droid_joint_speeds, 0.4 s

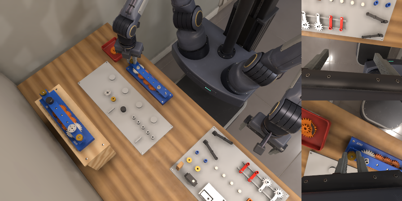R joints -15 9 -12 110 -20 64 165, 384 -242 68, -1 0 -100, -47 88 0, 20. L joints 11 -4 1 98 -20 83 -8, 342 354 170, 0 0 -100, 0 -100 0, 110. Torso joints 380. Base. Camera 723 279 990, -26 -32 -91, -71 70 -4

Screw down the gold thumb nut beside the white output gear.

[0.00, 0.00, 0.00, 0.00, 0.00, 0.00, 0.04, 0.68, 0.00, 0.00, 0.00, 0.00, 0.00, 0.00, 0.00, 0.00, 0.000, 0.000, 0.000, 0.000]
